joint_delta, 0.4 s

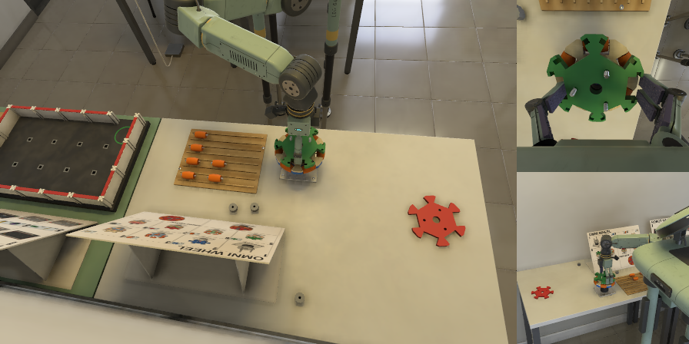R joints 47 109 -87 111 -72 85 153, 673 83 101, 0 0 -100, -100 0 0, 108. Torso joints 614. Base. Camera 1153 135 838, -45 -18 -88, -17 98 -12

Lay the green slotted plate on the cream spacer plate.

R498497494501496496501490 B500500500
